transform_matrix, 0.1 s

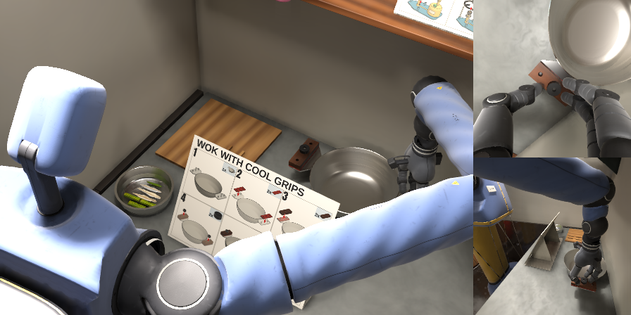R 812 -469 124, 1 0 -100, 85 53 1, 36, tips 0 -30 176, 15 29 178, -15 28 179. Base. Camera -449 -597 1549, 61 31 -73, 44 -90 -1
matrix: -0.527 0.850 0.007 0.812 0.850 0.527 0.002 -0.469 -0.002 0.007 -1.000 0.124; gripper: 0.036; thumb: 0.000 -0.030 0.176; index: 0.015 0.029 0.178; middle: -0.015 0.028 0.179
base: 0.000 0.000 0.000

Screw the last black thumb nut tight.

matrix: -0.792 0.610 0.006 0.813 0.610 0.792 -0.004 -0.469 -0.007 0.001 -1.000 0.124; middle: -0.015 0.029 0.178
